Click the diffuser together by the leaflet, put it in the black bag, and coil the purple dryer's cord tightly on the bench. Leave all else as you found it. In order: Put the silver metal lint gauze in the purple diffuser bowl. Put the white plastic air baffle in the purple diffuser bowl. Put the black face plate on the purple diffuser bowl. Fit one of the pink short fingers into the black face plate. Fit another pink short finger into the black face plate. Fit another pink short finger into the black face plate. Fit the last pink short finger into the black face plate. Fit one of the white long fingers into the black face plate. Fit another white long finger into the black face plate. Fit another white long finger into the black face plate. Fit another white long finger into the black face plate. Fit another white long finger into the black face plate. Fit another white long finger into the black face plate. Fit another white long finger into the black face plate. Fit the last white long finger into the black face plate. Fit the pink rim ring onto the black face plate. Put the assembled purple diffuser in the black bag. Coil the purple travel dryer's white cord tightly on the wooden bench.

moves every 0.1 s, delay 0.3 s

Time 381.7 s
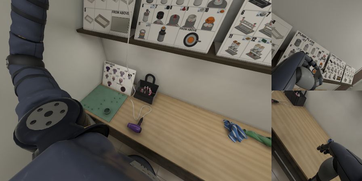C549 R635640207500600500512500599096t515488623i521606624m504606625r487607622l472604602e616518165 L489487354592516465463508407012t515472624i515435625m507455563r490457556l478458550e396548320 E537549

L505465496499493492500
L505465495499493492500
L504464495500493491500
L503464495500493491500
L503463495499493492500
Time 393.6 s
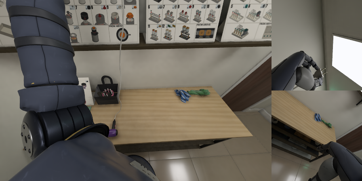C549 R635640207500600500512500599096t515488623i521606624m504606625r487607622l472604602e616518165 L489380328586449495519539410012t515473624i515436625m507455563r490457556l478458550e446494323 E537549

hold
hold
hold
hold
L501495500
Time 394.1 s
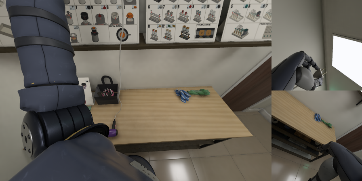C549 R635640207500600500512500599096t515488623i521606624m504606625r487607622l472604602e616518165 L489380328586449495519539410012t515473624i515436625m507455563r490457556l478458550e446494323 E537549

L502490499
L503488499
L502489499
L502490499
L501491500
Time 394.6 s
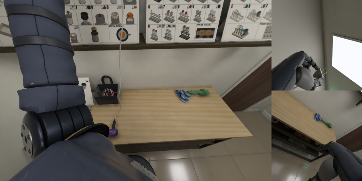C549 R635640207500600500512500599096t515488623i521606624m504606625r487607622l472604602e616518165 L489378328586449495519539410012t515473624i515436625m507455563r490457556l478458550e447492321 E537549

L501492500
L500494500
L500496500
hold
hold
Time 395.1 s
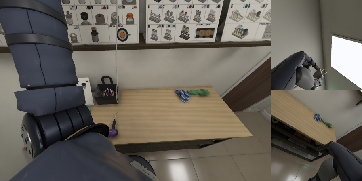C549 R635640207500600500512500599096t515488623i521606624m504606625r487607622l472604602e616518165 L491373328586449495518539410012t515473624i515436625m507455563r490457556l478458550e450488317 E537549

hold
hold
hold
hold
Lt502487497
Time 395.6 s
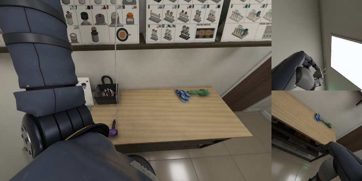C549 R635640207500600500512500599096t515488623i521606624m504606625r487607622l472604602e616518165 L491372328586449495519539410012t515473624i515436625m507455563r490457556l478458550e450487316 E537549

hold
hold
hold
hold
hold
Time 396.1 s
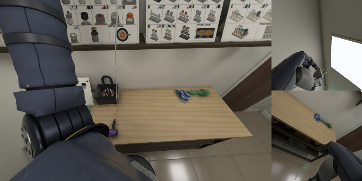C549 R635640207500600500512500599096t515488623i521606624m504606625r487607622l472604602e616518165 L491372328586449495519539410012t515472624i515436625m507455563r490457556l478458550e450487316 E537549

hold
hold
hold
hold
hold
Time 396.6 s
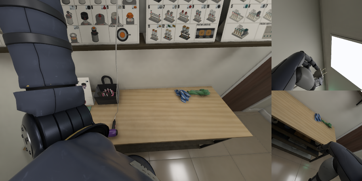C549 R635640207500600500512500599096t515488623i521606624m504606625r487607622l472604602e616518165 L491372328586449495519539410012t515472624i515435625m507455563r490457556l478458550e450487316 E537549

hold
hold
hold
hold
hold
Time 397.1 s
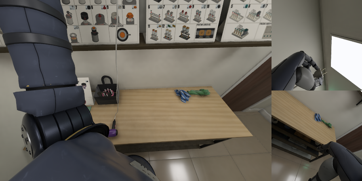C549 R635640207500600500512500599096t515488623i521606624m504606625r487607622l472604602e616518165 L491372328586449495519539410012t515472624i515435625m507455563r490457556l478458550e450487316 E537549

hold
hold
hold
hold
hold
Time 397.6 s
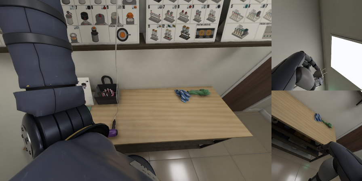C549 R635640207500600500512500599096t515488623i521606624m504606625r487607622l472604602e616518165 L491372328586449495519539410012t515472624i515435625m507455563r490457556l478458550e450487316 E537549

hold
hold
hold
hold
hold
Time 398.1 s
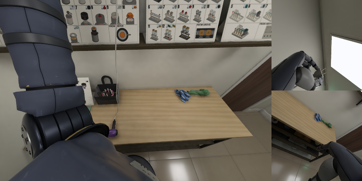C549 R635640207500600500512500599096t515488623i521606624m504606625r487607622l472604602e616518165 L491372328586449495519539410012t515472624i515435625m507455563r490457556l478458550e450487316 E537549

hold
L505503502
L512506505
L519508509499500501500
L525510512
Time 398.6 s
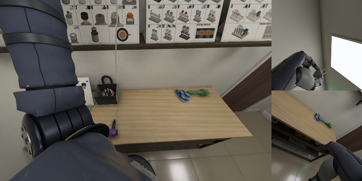C549 R635640207500600500512500599096t515488623i521606624m504606625r487607622l472604602e616518165 L491372328586449495519539410012t515472624i515435625m507455563r490457556l478458550e450487316 E537549

L528512512e507509511
L529515513e507511512
L529515513e509511511
L529515514499500501500
L529514513
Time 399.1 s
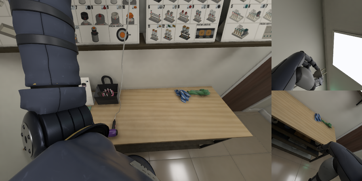C549 R635640207500600500512500599096t515488623i521606624m504606625r487607622l472604602e616518165 L501377332586449496518538409012t515472624i515435625m507455563r490457556l478458550e453491320 E537549

L529514512
L530514512
L529515512
L528516512499500501500
L527516512
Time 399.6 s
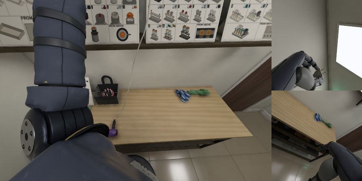C549 R635640207500600500512500599096t515488623i521606624m504606625r487607622l472604602e616518165 L517385340587450496518538409012t515472624i515435625m507455563r490457556l478458550e460496325 E537549

L527516511e510509506
L528517510
L527519509499501501500
L526520508499501502500
L524521508499501502500
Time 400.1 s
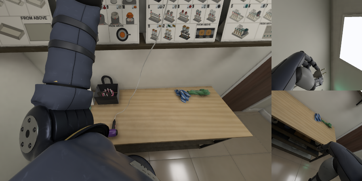C549 R635640207500600500512500599096t515488623i521606624m504606625r487607622l472604602e616518165 L533393346587451497518537409012t515472624i515435625m507455563r490457556l478458550e466501329 E537549

L524523508499501501500
L523524507499501501500
L523525506499501501500e507514507
L523524505499501501500
L524524506499502502500
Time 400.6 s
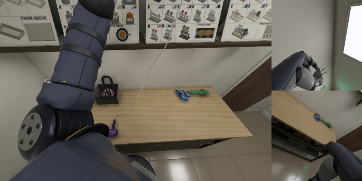C549 R635640207500600500512500599096t515488623i521606624m504606625r487607622l472604602e616518165 L547405351588453496515536408012t515472624i515435625m507455563r490457556l478458550e473508333 E537549

L525525506499502502500
L524525506499501501500
L524525505498501501500
L524524505499501502500e509512502
L524524505499501502500e509512502
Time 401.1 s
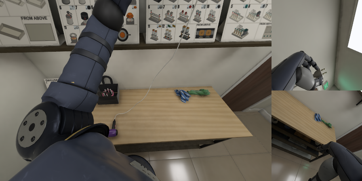C549 R635640207500600500512500599096t515488623i521606624m504606625r487607622l472604602e616518165 L560419355589455495512534407012t515472624i515435625m507455563r490457556l478458550e478517336 E537549

L523525505499501501500e511514502
L522526503499502501500
L522527502498502502500
L523526502498502503500
L523526502498502503500
